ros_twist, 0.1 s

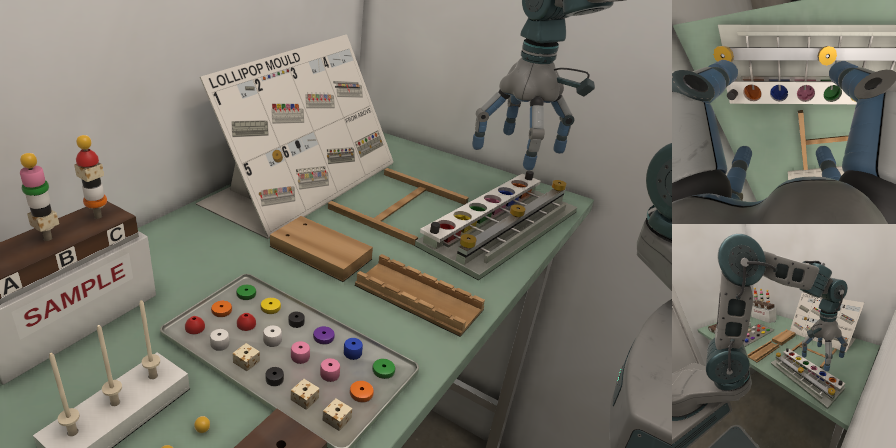R 496 -280 998, 0 -1 -100, 79 61 0, 134, tips 0 -77 159, 76 0 158, 0 76 158, -76 0 158. Base. Camera 143 758 1434, 51 -68 -52, -79 -62 4

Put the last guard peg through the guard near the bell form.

twist: {linear: {x: 0.009, y: 0.121, z: 0.039}, angular: {x: 0.00, y: 0.00, z: 0.00}}
gripper: {position: 0.160}
thumb: {thumb_x: 0.000, thumb_y: 0.000, thumb_z: 0.000}
index: {index_x: 0.000, index_y: 0.000, index_z: 0.000}
middle: {middle_x: 0.000, middle_y: 0.000, middle_z: 0.000}
ring: {ring_x: 0.000, ring_y: 0.000, ring_z: 0.000}
cmd_vel: {linear: {x: 0.000, y: 0.000}, angular: {z: 0.00}}
